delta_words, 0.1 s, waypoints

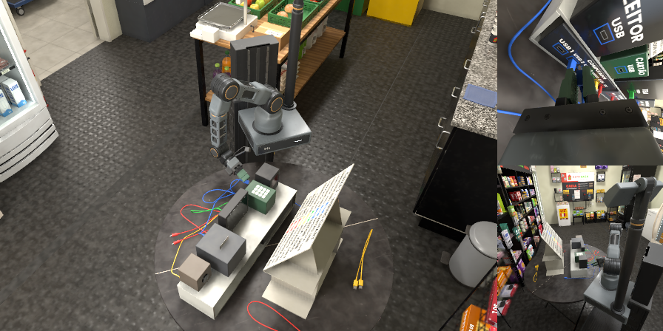R 0 1423 1306, 67 40 -62, 2 -85 -53, 12. Base. Camera 1535, 1 72 70, 100 -1 0

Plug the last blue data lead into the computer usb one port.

R right 17 down 30 away 6 tipnear 14 cw 5 close 12 B500500500
